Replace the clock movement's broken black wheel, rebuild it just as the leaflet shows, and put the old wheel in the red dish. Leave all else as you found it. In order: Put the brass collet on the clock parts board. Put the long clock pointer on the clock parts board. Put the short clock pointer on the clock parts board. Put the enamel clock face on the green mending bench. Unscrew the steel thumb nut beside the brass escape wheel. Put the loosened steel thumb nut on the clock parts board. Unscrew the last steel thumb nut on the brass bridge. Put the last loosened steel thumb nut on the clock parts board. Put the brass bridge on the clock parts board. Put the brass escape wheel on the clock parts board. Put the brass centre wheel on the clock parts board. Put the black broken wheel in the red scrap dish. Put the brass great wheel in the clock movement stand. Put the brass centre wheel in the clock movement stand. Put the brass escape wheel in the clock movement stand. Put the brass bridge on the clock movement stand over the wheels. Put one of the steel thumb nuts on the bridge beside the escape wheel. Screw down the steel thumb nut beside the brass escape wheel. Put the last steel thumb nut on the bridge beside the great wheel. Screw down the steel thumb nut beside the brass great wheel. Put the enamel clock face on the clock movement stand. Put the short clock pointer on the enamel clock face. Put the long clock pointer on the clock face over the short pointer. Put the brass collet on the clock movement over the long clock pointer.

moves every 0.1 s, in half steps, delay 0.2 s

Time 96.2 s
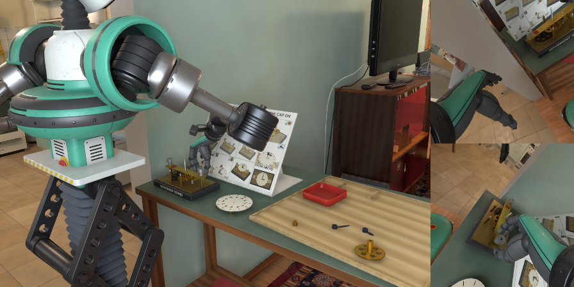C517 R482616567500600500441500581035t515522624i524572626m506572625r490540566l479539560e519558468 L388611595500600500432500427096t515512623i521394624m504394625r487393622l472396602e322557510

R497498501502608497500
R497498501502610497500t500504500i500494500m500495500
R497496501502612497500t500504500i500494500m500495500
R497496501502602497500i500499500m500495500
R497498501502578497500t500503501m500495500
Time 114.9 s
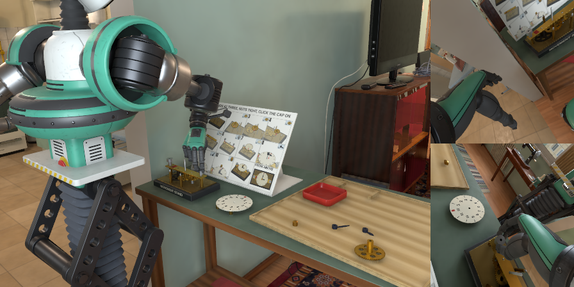C517 R482615568500600502487502401015t513532624i525563625m506561625r490542556l478542551e491544514 L387612595500600500432500427096t515512623i521394624m504394625r487393622l472396602e322557510

hold
Rt502513497i498493498m500491497r500501500
R502498501500506500500t501505499i499497499m500497499
R503498502500522500500t500499500i500501500m500501500r500499500
R504500500501542498500r500499500e508498498
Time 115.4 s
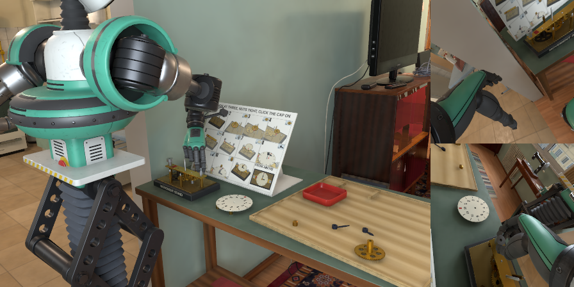C517 R482615568500600501497502400016t512531624i524563625m506561626r490543556l478542551e491543515 L387612595500600500432500427096t515512623i521394624m504394625r487393622l472396602e322557510

R503500499501572498500t500499500i500502500m500502500
R503500499500596500500t500498500i500503500m500501500e545506470
R501502498502608501500t501495500i500505500m500505499r500500501l500500501
R501500498502610501500t502493500i500506500m500509499r500499504l500499503e578520432
R502500497501612503500r500499503l501497504
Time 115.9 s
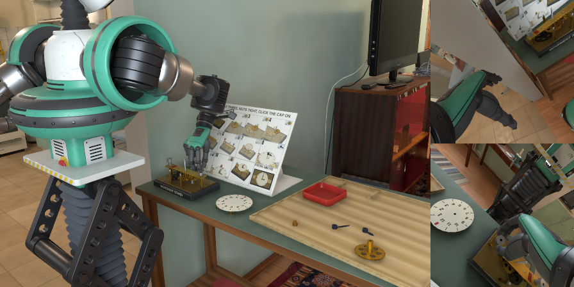C517 R483615568501600502440502420022t512528624i524566625m506565626r490542556l478542551e495544512 L387612595500600500432500427096t515512623i521394624m504394625r487393622l472396602e322557510

R499500497501612503500m500503500r500499506l501498505
R498500496501612503500t501499500l500499503
R498500496502610501500r500500504l500500502
R499500497502610501500l500500502
R498500499503612502500r500500502
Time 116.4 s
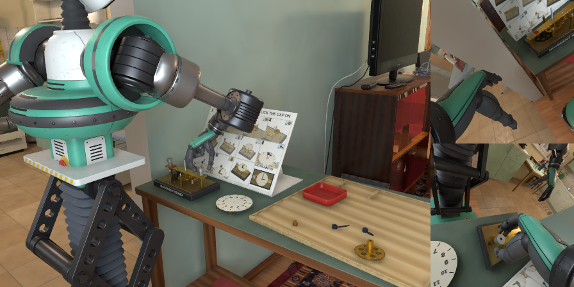C517 R483615568502600501401501511035t514522624i524572625m506573625r490540563l478539556e514551490 L388612595500600500432500427096t515512623i521394624m504394625r487393622l472396602e322557510

R495502497503608502500r500500502l501500502e507534414
R492500498503606502500e473570422
R496498500502606501500e452580438
R500500500503606499500t500502500i499499500m501498500
R499498502504608498500t500505500i499496500m501495500
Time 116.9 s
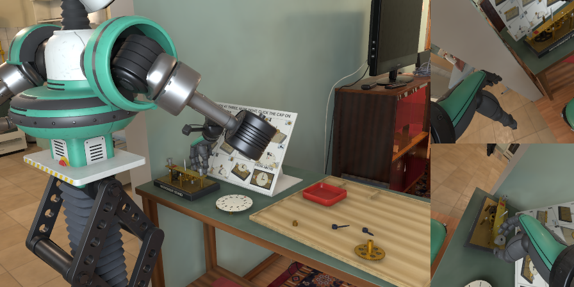C517 R482615567500600501457500590035t515522624i524572625m506572625r490541566l479539559e518560466 L388612595500600500432500427096t515512623i521394624m504394625r487393622l472396602e322557510

R499498502501612498500m500495500
R499498502501612498500t500504500i500496500m500495500
R499498502502610497500t500504500i500496500m500495500
R497496501502592497500t500504500i500496500m500495500
R497496501501566498500t500504500i500496500m500495500
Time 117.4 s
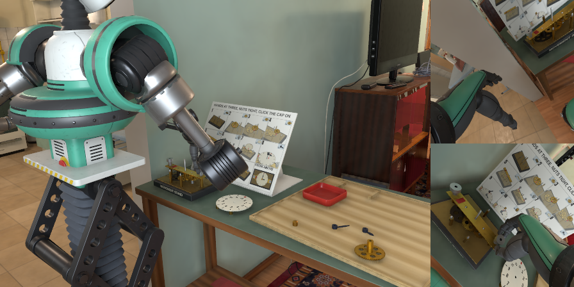C517 R483616567499600501553500585024t515527624i523567625m506566625r490541566l479539559e501577464 L388612595500600500432500427096t515512623i521394624m504394625r487393622l472396602e322557510

R500498500501522498500t500502500i500496500m500495500
R500500500499478497500t501502499i500499499m500499499
R501500498498438499500t501510497i500497499m500497498r500500498l500500499e553480468
R501500498498408499500t502517495i499495498m499494497r500500497l500500497
R500500500500396500500t502517495i499492498m499493497
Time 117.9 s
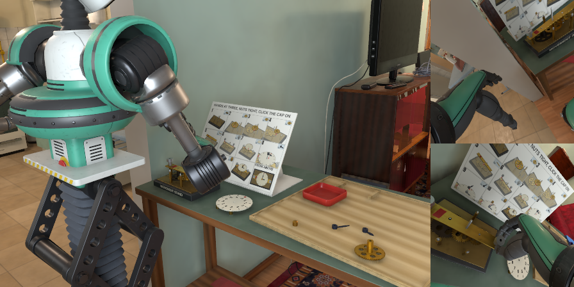C517 R482615567501600501571499570018t515529624i524564625m507562625r490541566l479539559e491581469 L387612595500600500432500427096t515512623i521394624m504394625r487393622l472396602e322557510

R500498500499394502500t499516495r500500497l501501497
R499498502499392502500t496515495i499491497r500500497
R499498502501394503500t492513495i498489497l501501498
R497496501501412503500t488513496r500500497l500500498
R502496501501436503500t487513496i499491498m501494498l500500498
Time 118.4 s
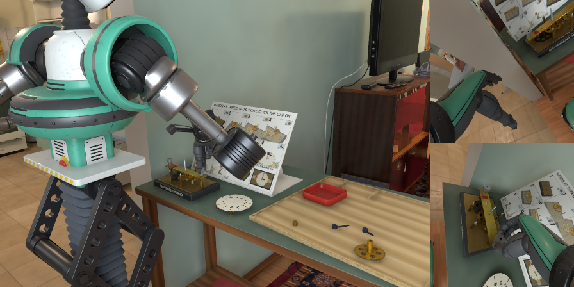C517 R483616567502600501482499598014t524533624i524564625m505560624r490541561l479540555e511569462 L388611595500600500432500427096t515512623i521394624m504394625r487393622l472396602e322557510

R500494500501464503500
R498490499t491514495i499490497m501497499r499501498l500501498
R497490498500496500500
hold
Rt491514495m501496498r500501498l500501499
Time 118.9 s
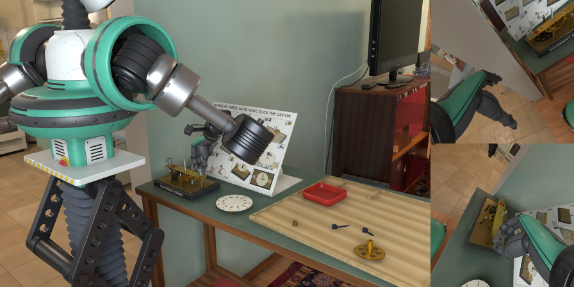C517 R483615567501600502446499584014t519532624i524565626m505559625r490541558l479541552e516563466 L388612595500600500432500427096t515512623i521394624m504394625r487393622l472396602e322557510

R501498498t499509497i498494498
Rt503507498r500501499
R503486499t505508498r500501499
R506470497500502500500t505509498m500494498
R523472488500510500500
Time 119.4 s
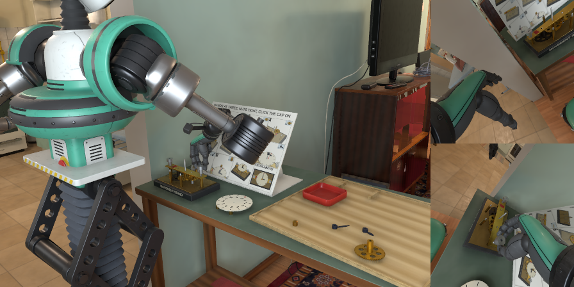C517 R483614567501600502445499583015t510532623i524563625m506562625r490542556l478542551e516562466 L387612595500600500432500427096t515512623i521394624m504394625r487393622l472396602e322557510

R544488479500518500500t504511497
R564504468499524502500t503512497e519486451
R581514459499530502500t503512497i499494498
R589520456500534500500
R589522456500534500500t503512497i499493498
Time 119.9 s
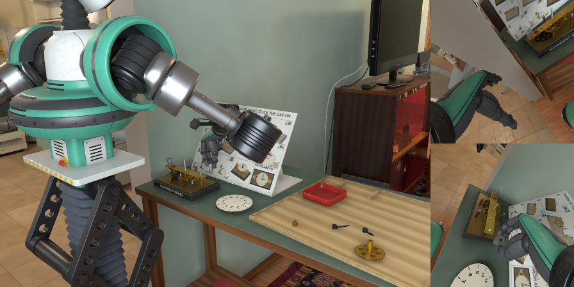C517 R494610562500600502458499591016t512531624i524563625m507561625r490543556l478542551e520559459 L387612595500600500432500427096t515512623i521394624m504394625r487393622l472396602e322557510

R587522455500534500500t503513496m500495497
R587522455500534500500t504513496
R589522456500534500500i498492498m499494498
R589524456500534500500t504514496
R589522456501534498500
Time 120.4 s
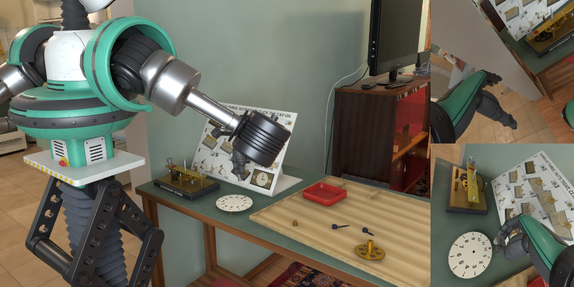C517 R518616550500600502489498599016t513532624i524564625m507561625r490543556l478542551e522556443 L387612595500600500432500427096t515512623i521394624m504394625r487393622l472396602e322557510

R589522456499534497500i499491497m500494497
R586522457498534499500t502515495i499490496
R586522457500534500500
R576524463500528500500i498491497
R560528472500522500500
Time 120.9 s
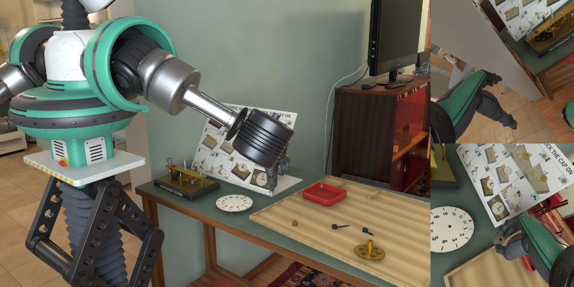C517 R543623538500600501521499598015t514531624i524564625m506560625r490543556l478542551e521553434 L388612595500600500432500427096t515512623i521394624m504394625r487393622l472396602e322557510

R533530482500514500500
R513528494
R503522499
R500518500
hold
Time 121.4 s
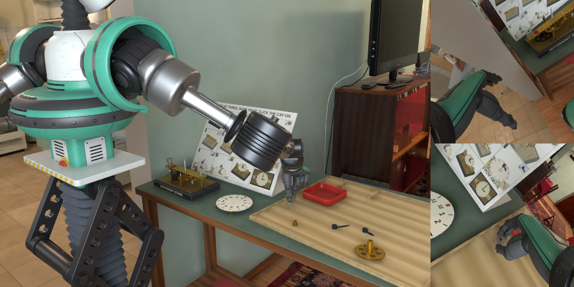C517 R554630533500600502535499594015t514532624i523564625m506560625r490543556l478542551e520554433 L388612595500600500432500427096t515512623i521394624m504394625r487393622l472396602e322557510

hold
R500500500
hold
hold
Rt504515495i499490497
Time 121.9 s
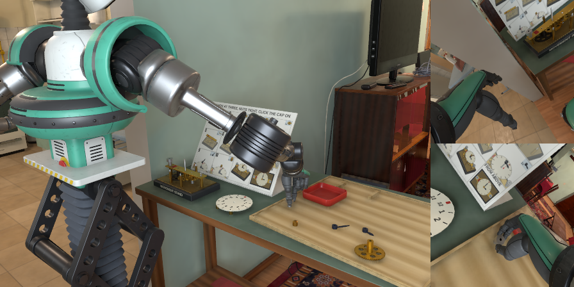C517 R554632533500600502535498594015t514532624i523564625m506560625r490543556l478542551e520555434 L388612595500600500432500427096t515512623i521394624m504394625r487393622l472396602e322557510

hold
R498500499
hold
hold
Rt502513497i498492498m500496499
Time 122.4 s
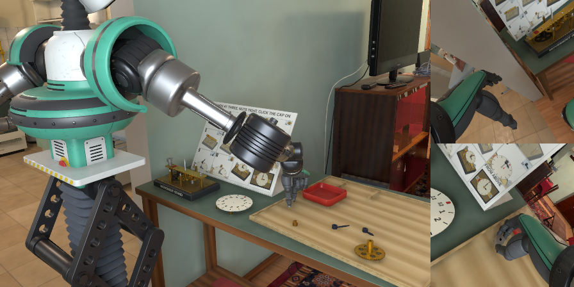C517 R554632533500600502535498594015t515532624i524564625m506560624r490543556l478542551e520555434 L388612595500600500432500427096t515512623i521394624m504394625r487393622l472396602e322557510

R500498500t501505499i499496499m500498499
Rt500499500i501500500m500501500
Ri500501500
R500498500t500499500i500502500m500502500
R500494500t500498500i500502500m500502500
R499478502t500496500i500504500m500505500r500500501
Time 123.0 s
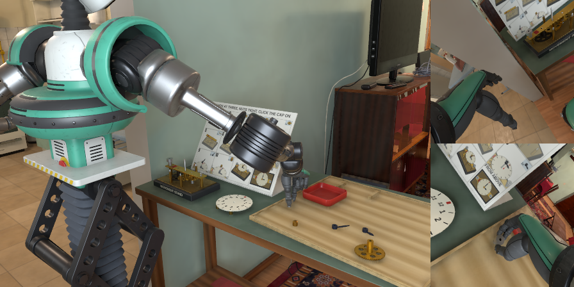C517 R554632533500600502535499594019t514530624i524565625m506562625r490543556l478542551e520555434 L388612595500600500432500427096t515512623i521394624m504394625r487393622l472396602e322557510

R494460503t500493500i500506500m500509500r500499502l500499501e508480491
R482458511500502500500r500498506l500498505e507482492
R467462522t501496500r500499504l500499504
R442470538500502500500r500499507l501499506
R423474551
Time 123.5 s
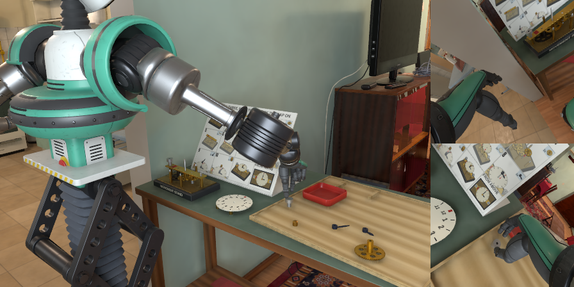C517 R551624534500600502536498593033t514523624i524572625m506571625r490541560l478540554e521552432 L388611595500600500432500427096t515512623i521394624m504394625r487393622l472396602e322557510

R414478555500502500500r500499504l501499504
R412478558500502500500m500501500l500500502
R412478558498504499500r500500501l500500501
R412476558
R412476558500502500500
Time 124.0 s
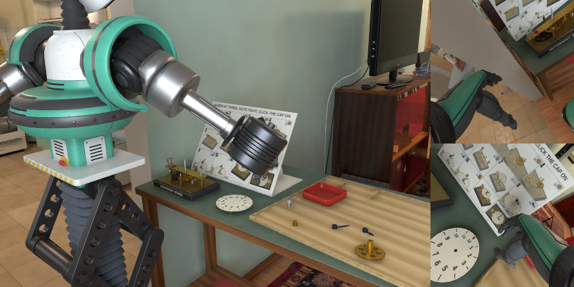C517 R529618548500600502538498593035t515522624i524572625m506572625r490540566l479539559e519558438 L388612595500600500432500427096t515512623i521394624m504394625r487393622l472396602e322557510

R413476556500502500500
R413478556500502500500e480526564
R412478558500502500500e477522570
R413476556500502500500e470522573
R413476556500504500500e465518574
